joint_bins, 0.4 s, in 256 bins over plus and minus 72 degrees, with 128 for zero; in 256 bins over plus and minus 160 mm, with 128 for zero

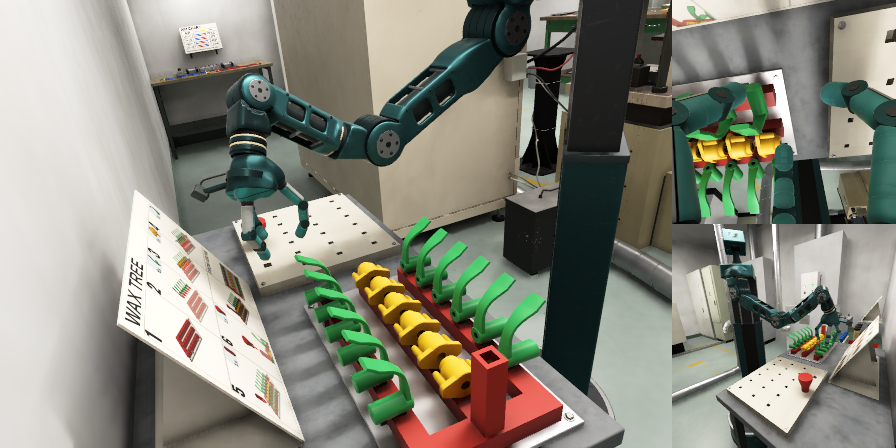R joints -52 56 70 29 -101 149, 379 473 1011, -9 -8 -99, 12 -99 6, 71, tips 0 -44 152, 38 22 153, -38 22 152. Torso joints 643. Base. Camera -58 1035 1369, 43 -78 -44, -90 -43 -13

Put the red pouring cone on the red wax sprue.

145 123 132 129 130 122 122 128 128 128 128 128 128 128 128 128 128 128 128 128
